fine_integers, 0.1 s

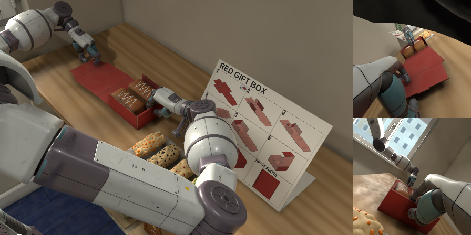R 589 -76 57, 9 58 -81, 12 80 59, 3, tips 20 52 151, 33 74 156, 5 76 157. L 669 377 18, 1 -30 -95, -3 95 -30, 30, tips 24 -23 135, 24 -93 136, 8 -54 93. Base. Camera -119 -759 938, 56 46 -68, 64 -77 0
58879,-7551,5703,2198,29304,9468,343,2015,5156,15107,3332,7429,15641,459,7647,15666,66927,37686,1809,-556,30986,-4778,3013,2374,-2323,13495,2444,-9332,13624,826,-5419,9339,0,0,0

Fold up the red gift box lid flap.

58927,-7395,5373,2162,29236,9741,0,2517,7551,14109,2932,4823,14640,623,5909,14830,66192,36474,1435,-822,30830,-5445,3060,2453,-2347,13489,2393,-9310,13687,828,-5418,9327,7,12,1
